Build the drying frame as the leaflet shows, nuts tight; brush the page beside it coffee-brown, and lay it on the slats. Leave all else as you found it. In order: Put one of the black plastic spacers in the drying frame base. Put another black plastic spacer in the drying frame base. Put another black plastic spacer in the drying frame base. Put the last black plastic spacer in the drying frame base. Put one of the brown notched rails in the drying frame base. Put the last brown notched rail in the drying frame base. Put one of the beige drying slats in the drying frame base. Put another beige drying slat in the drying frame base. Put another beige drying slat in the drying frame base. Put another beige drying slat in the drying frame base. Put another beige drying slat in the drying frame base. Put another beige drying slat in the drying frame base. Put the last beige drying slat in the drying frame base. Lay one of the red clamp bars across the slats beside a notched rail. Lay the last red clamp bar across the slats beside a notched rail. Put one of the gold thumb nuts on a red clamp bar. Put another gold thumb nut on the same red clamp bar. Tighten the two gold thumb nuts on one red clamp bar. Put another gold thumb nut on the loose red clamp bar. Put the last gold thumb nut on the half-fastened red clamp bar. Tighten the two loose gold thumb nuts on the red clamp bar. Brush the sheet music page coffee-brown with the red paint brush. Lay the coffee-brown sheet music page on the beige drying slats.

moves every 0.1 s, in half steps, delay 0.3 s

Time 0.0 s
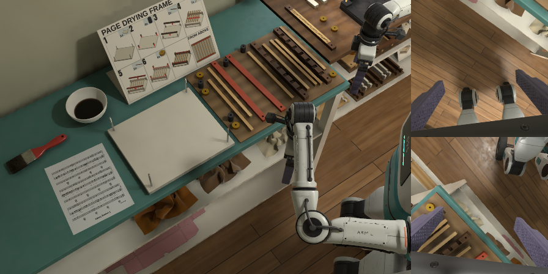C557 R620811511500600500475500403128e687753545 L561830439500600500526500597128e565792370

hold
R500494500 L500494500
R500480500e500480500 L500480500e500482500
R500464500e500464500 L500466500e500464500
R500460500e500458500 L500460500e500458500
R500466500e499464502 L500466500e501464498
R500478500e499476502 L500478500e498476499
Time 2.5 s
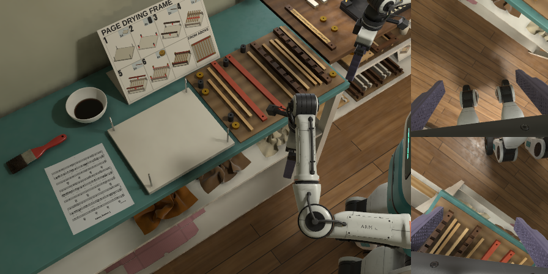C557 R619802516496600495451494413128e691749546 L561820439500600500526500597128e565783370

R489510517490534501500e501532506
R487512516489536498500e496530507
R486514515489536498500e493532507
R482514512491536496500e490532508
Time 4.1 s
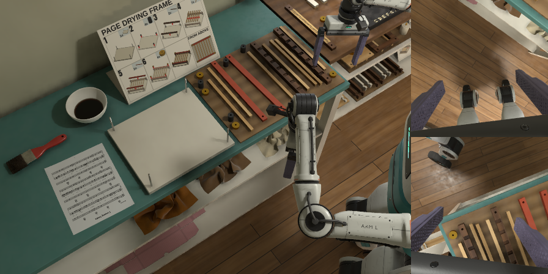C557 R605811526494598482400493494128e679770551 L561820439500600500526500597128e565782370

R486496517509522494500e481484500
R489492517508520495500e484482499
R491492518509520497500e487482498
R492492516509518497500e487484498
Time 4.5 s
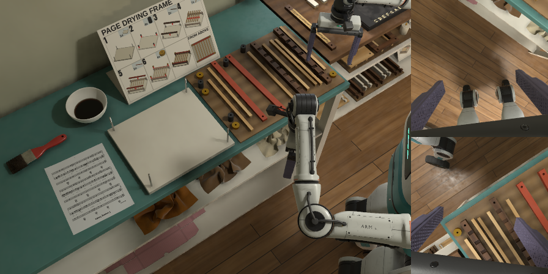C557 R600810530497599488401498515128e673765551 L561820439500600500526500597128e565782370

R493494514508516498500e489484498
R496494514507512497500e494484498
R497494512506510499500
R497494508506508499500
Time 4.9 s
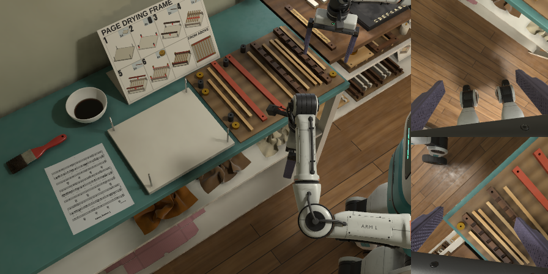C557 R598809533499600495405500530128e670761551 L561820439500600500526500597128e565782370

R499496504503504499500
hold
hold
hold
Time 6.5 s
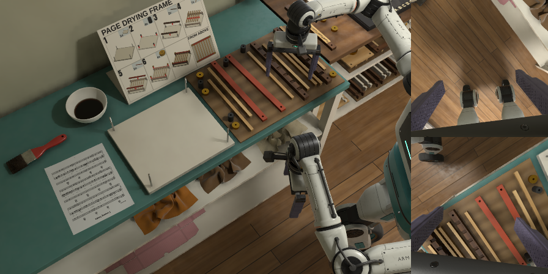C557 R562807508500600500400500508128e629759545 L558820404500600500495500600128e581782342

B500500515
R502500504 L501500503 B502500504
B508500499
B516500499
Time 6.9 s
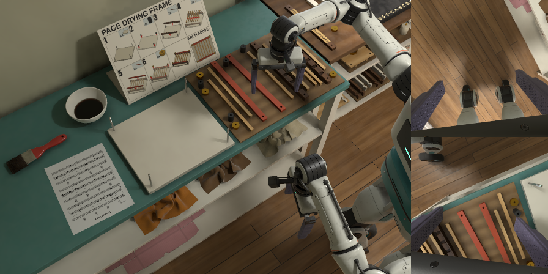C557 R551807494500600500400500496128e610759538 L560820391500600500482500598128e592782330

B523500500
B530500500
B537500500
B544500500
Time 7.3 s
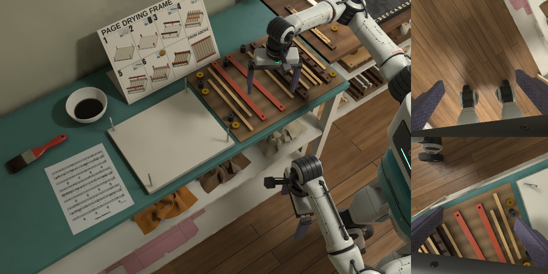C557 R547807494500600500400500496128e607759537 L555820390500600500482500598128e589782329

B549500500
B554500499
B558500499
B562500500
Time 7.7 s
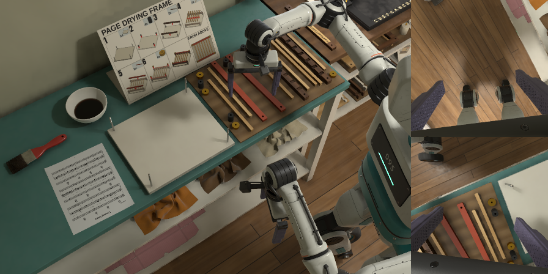C557 R530807491500600500400500496128e591759534 L538820387500600500482500598128e574782327

B566500500
B569500500
B570500499
B571500499
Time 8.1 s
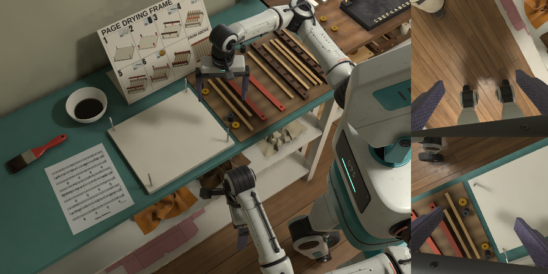C557 R504807487500600500400500496128e567759530 L513820383500600500483500598128e549782322

B572500499
B571500500
B570500500
B568500500
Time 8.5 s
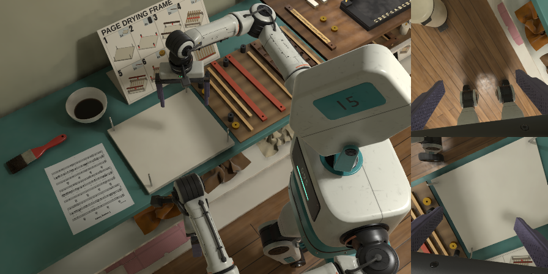C557 R474807481500600500400500496128e537759525 L482820378500600500483500599128e518782317

B565500499
B561500499
B557500499
B552500500
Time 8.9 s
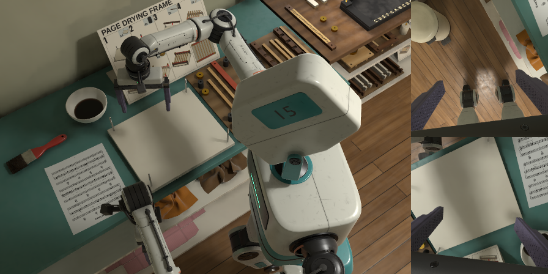C557 R444807476500600500400500496128e507759519 L452820373500600500483500599128e488782312

B547500500
B541500500
B534500500
B527500500
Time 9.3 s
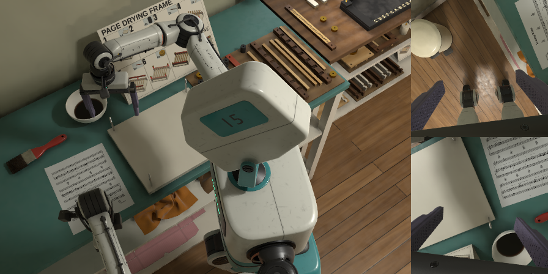C557 R420807472500600500400500496128e482759515 L428820369500600500483500599128e463782308

B521500500
B514500500
hold
B501500496
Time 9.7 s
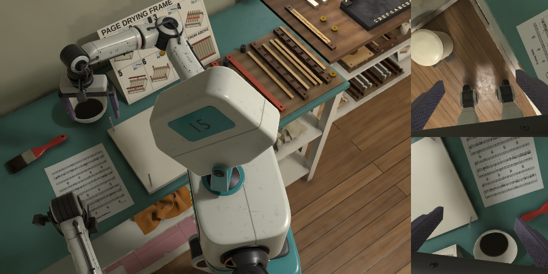C557 R406807470500600500400500496128e467759513 L414820366500600500483500599128e448782305

L502498501 B500500488
B500500479
R499502502500502500500 B500500470
B500500461
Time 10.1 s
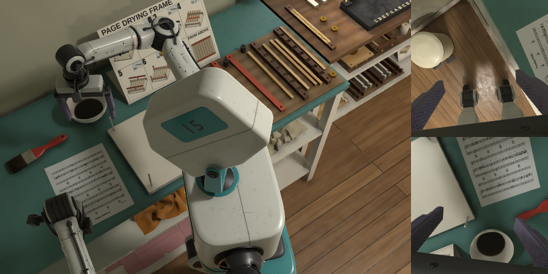C557 R405807470500600500400500497128e464759512 L412820367500600500484500599128e444782305

R503500502 L501500503 B500500452
B501500445
B501500438
B500500432
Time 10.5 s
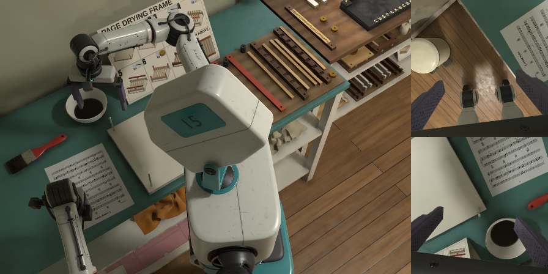C557 R414807482500600500400500508128e475759517 L411820378500600500494500600128e437782312

B500500428
R502498501 L502498501 B500500424
B500500421
B500500420
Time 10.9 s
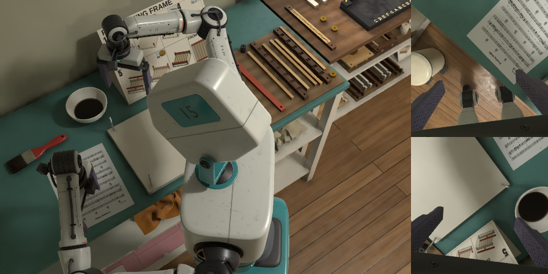C557 R435807501500600500404500527128e500759523 L411820399500600500513500599128e425782329

B500500419
B500500420
B500500422
B500500426
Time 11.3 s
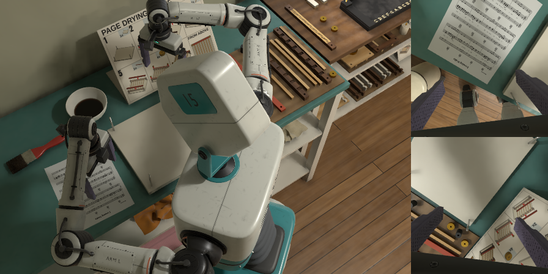C557 R465807518500600500413500549128e533759524 L417820425500600500536500593128e414782353

B500500430
B500500435
B500500441
B500500448
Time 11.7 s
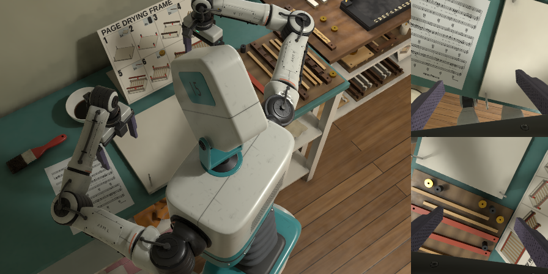C557 R497807527500600500427500568128e565759517 L429820448500600500557500582128e409782379

B500500455
L498500499 B500500464
R497500501 B500500473
B500500483
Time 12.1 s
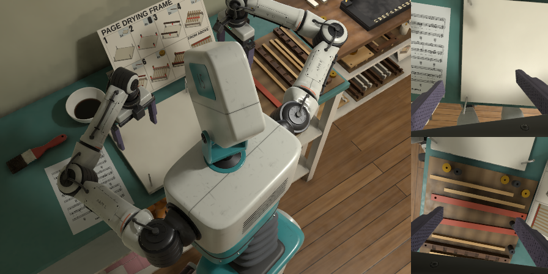C557 R521807529500600500440500580128e588759506 L441820463500600500570500571128e410782399

L498500499 B500500492
R498500499
hold
hold
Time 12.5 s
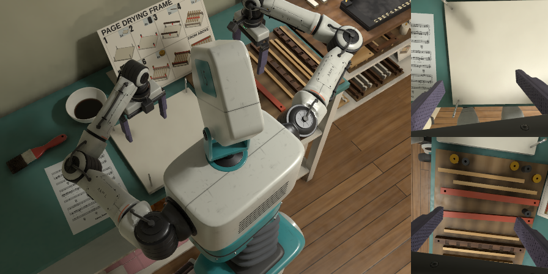C557 R532807528500600500446500584128e598759500 L447820468500600500575500566128e411782408

hold
R494508491500500500460 L492498487500496500500e484492485
R488518478500500500460 L478496471500492500500e468480469
R477532459500498500460 L459492449500484500500e448466444
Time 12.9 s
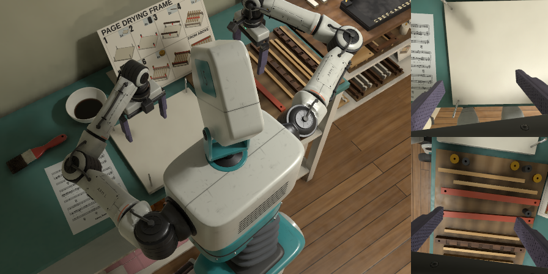C557 R531807528500600500446500584128e598759500 L447820468500600500575500566128e411782409

R467546445 L444492428500478500500e434452419
R463554435 L436490415500474500500e433446401
R461556432500498500460 L434488411498472499500e445442395
R462554434499498502460 L434488411498472499500e455442390
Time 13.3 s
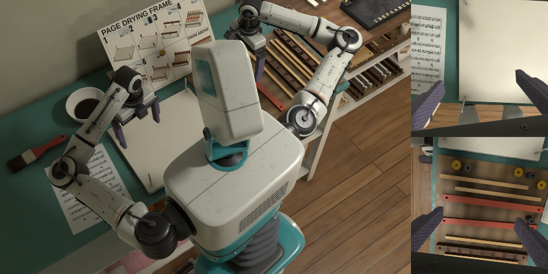C557 R528812522500600500445500584124e598760500 L441819460500600500569500572128e405778402

R464550438497500501465 L434490411498472499500e465468389
R475538455 L434488411498472499500e476490394
R483524472499498502500 L433486413498474499500
R492510487 L433488413498474499500
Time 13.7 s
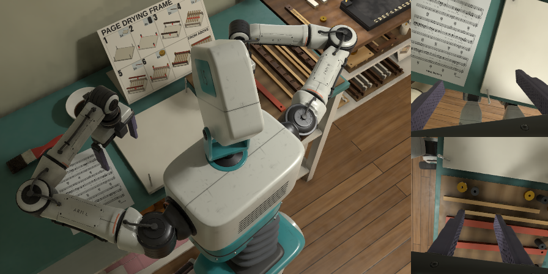C557 R520824508500600500444500583042e595761502 L427817441499600501553500585128e392765379

R498502496 L433490413497472501500
R500500500 L433490413497472501500
L434488411497474501500
L434488411499474502500
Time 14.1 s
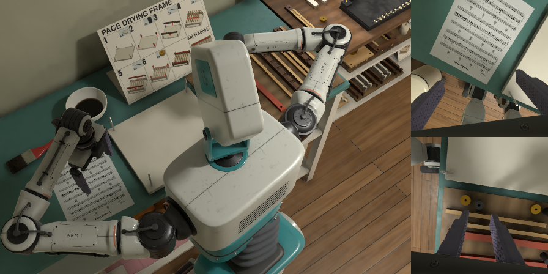C557 R517829502500600500444500583038e592761504 L412814421500600501535499594128e389765354

L433490413499472502500
L434490414498474499500
L439490422498476499500
L454492442499482502500
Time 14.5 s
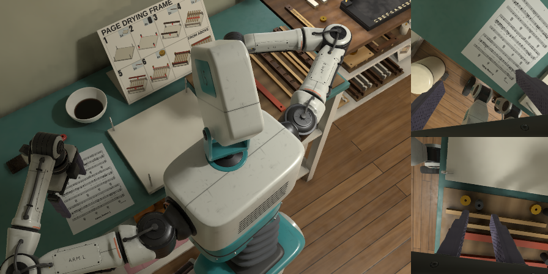C557 R517829502500600500444500583038e592761504 L398812402500600501515499599128e392766332

L472496463499488502500
L488498482
L496500495
hold
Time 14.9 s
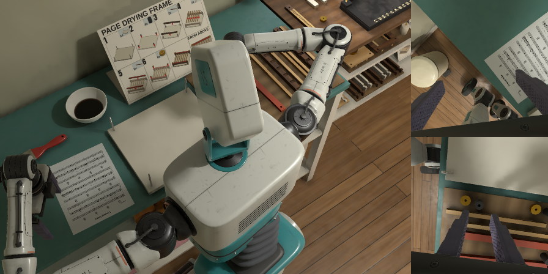C557 R517829502500600500444500583038e592761504 L387810387500600501499499600128e399766317

hold
R500512500
R500526500
R500546500
R500558500500502500500
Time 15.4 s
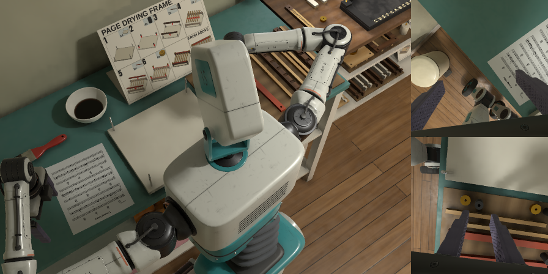C557 R517829502500600500444500583038e592761504 L386810386500600500497500600128e400767316

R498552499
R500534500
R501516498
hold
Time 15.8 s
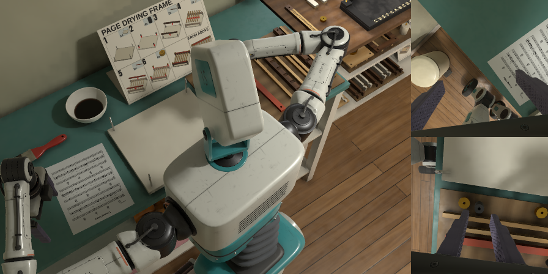C557 R517838502500600500444500583038e592764504 L386810386500600500497500600128e400767316

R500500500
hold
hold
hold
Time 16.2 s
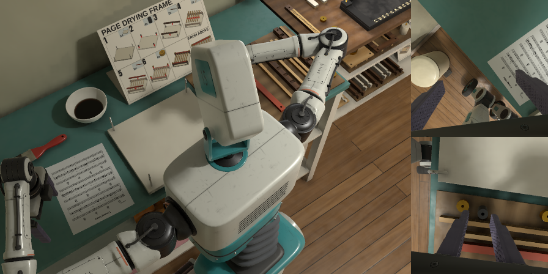C557 R517843502500600500444500583038e591765504 L386810386500600500497500600128e400767316

R498500489
R495500475
R490502457
R487502446
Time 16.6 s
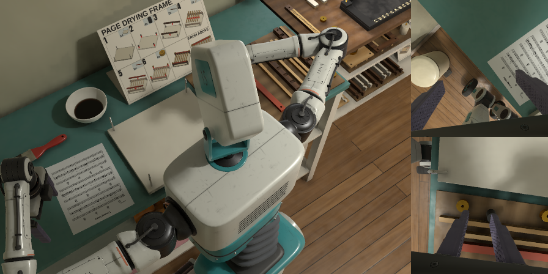C557 R517843502500600500445500583038e591765505 L386810386500600500497500600128e400767316

R490502453
R495500468
R498500484
hold
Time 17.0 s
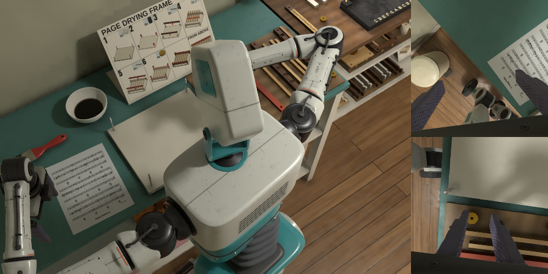C557 R515843492500600500444500583038e588765506 L386810386500600500497500600128e400767316

hold
R502502494
R503502488
R504500483e496492499
R504500483 Le502498501
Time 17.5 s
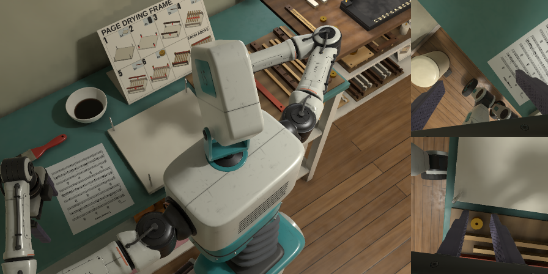C557 R514843489500600500444500583038e587765506 L386810386500600500497500600128e400767316

hold
hold
hold
hold
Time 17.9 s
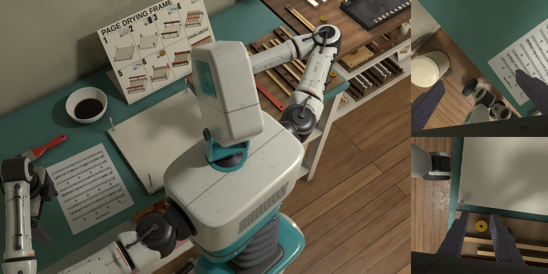C557 R515843486500600500445500583038e587764506 L386810386500600500497500600128e400767316

R500510500501498498500
R501522498
R501538498
R502546501
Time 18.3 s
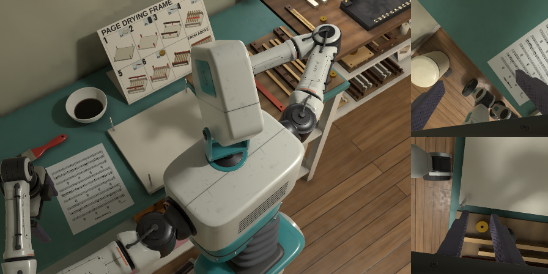C557 R515843486500600500444500583038e587764507 L386810386500600500497500600128e400766316

R502540501
R500528500
R499514502
hold
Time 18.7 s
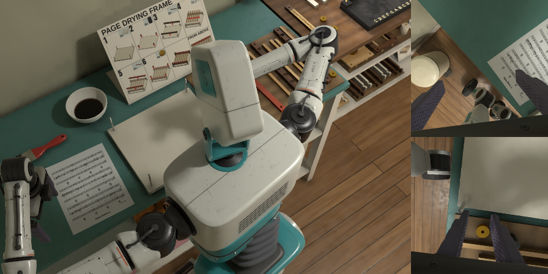C557 R515851486501600500444500583038e585766507 L386810386500600500497500600128e400766316

R500500500
hold
R500498500
R500488500
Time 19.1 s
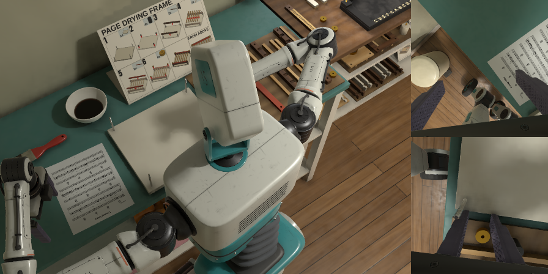C557 R515854486501600500444500583038e584768508 L386810386500600500497500600128e400766316

R498472499
R498446499
R500426500
R500416500
R500420500
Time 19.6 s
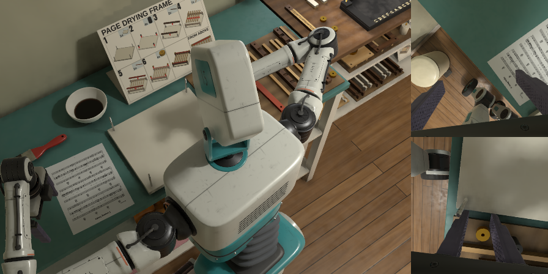C557 R515851486500600500444500583038e585767507 L386810386500600500497500600128e400766316

R500440500
R500462500
R500482500
hold
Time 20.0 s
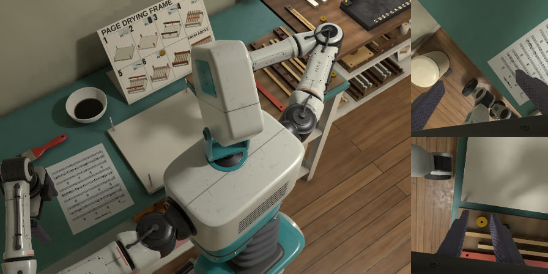C557 R515834486500600501444500583038e587762506 L386810386500600500497500600128e400766316

hold
R499512502
R498526503
R498546506
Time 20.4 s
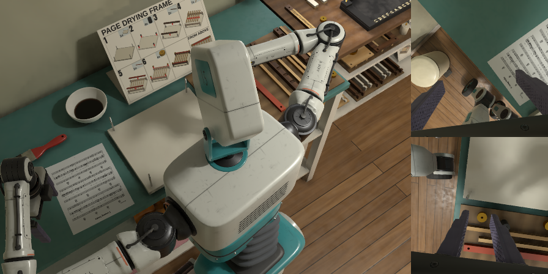C557 R515829486500600500444500583038e587760506 L386810386500600500497500600128e400766316

R498560506e498514503
R499552504
R499534502
R500516500
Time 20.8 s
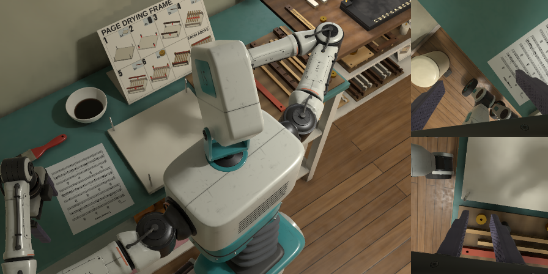C557 R515835487501600500444500583038e587762506 L386810386500600500497500600128e400766316

hold
hold
hold
R495500504
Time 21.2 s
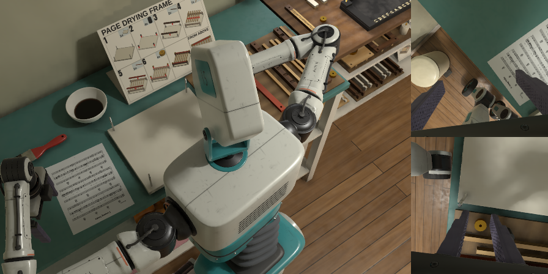C557 R515843487501600500444500583038e586764507 L386810386500600500497500600128e400766316

R492500509
R491500511
R492500509
hold
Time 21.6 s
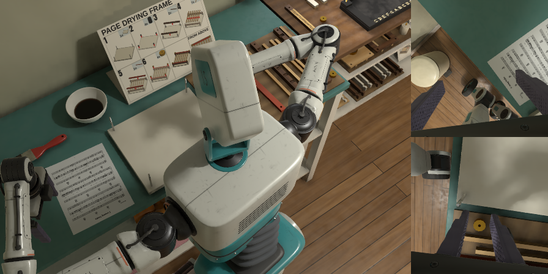C557 R514843488500600500444500583038e586764507 L386810386500600500497500600128e400766316

R499500502
hold
hold
R500484500
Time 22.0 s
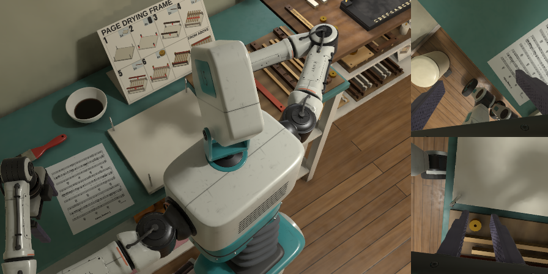C557 R513843489501600500444500583038e585764507 L386810386500600500497500600128e400766316

R501466503
R502448518
R502438537499502502500
R505458563
R507490581
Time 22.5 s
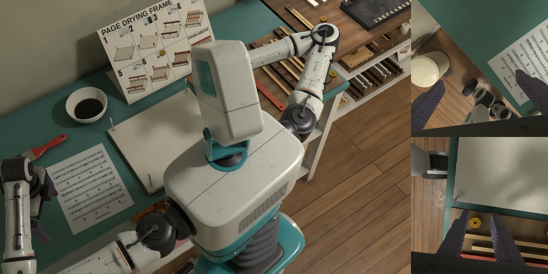C557 R513838490500600500444500583038e585763507 L386810386500600500497500600128e400766316

R508532572
R505560551e499512502
R502558525e496508502
R501542510
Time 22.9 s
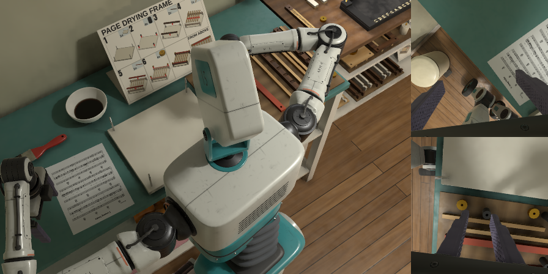C557 R514832504499600499445500583038e589762505 L386810386500600500497500600128e400766316

R499522502
hold
hold
hold
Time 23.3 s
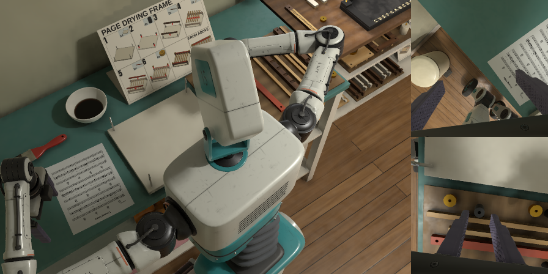C557 R514843509500600500444500583038e589764506 L386810386500600500497500600128e400766316

R501510498
R503522499
R503538499
R500546500
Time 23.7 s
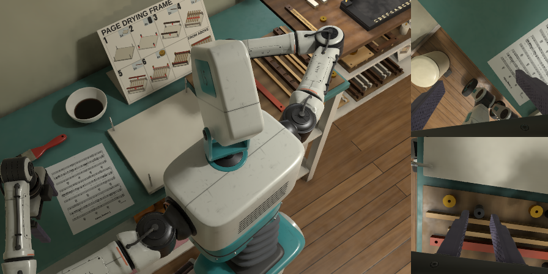C557 R514843509500600500444500583038e589765506 L386810386500600500497500600128e400766316

R500540500501498498500
R500528500
R500514500
R500504500
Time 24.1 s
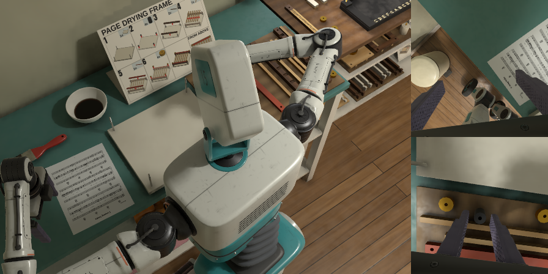C557 R514852509500600500444500583038e588767506 L386810386500600500497500600128e400766316

hold
hold
R500500500500500500476
hold
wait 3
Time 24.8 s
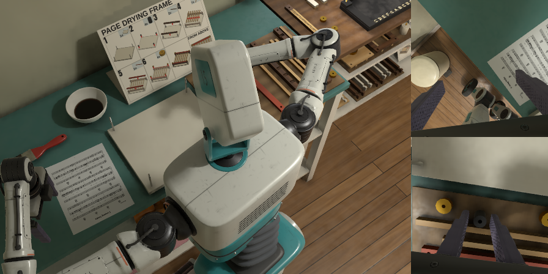C557 R515854509501600500444500583038e587768507 L386810386500600500497500600128e400766316

hold
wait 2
R500482500500500500490
R500460500
R500430500
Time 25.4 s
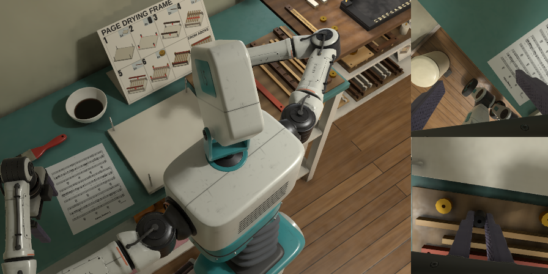C557 R515854509501600500444500583020e587768507 L386810386500600500497500600128e400766316

R499408497
R498400477e508468495
R497408453e499466497
R495438423
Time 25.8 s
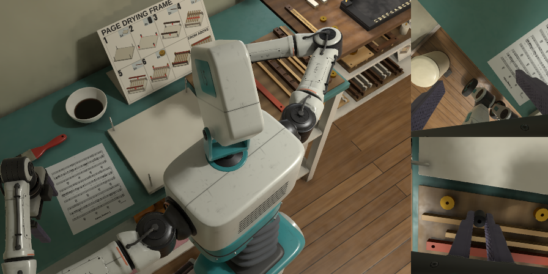C557 R514846509500600500444500583020e588766506 L386810386500600500497500600128e400766316

R493470400
R494492391
R496504397
R496514421
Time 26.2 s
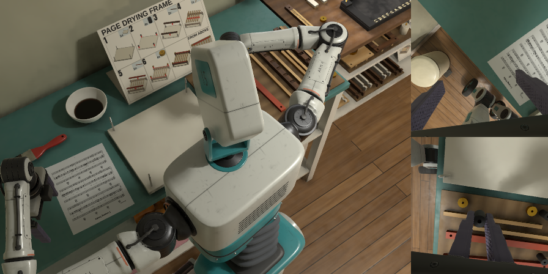C557 R514827499500600501444499583020e589760505 L386810386500600500497500600128e400767316

R496518452
R498514477
hold
hold
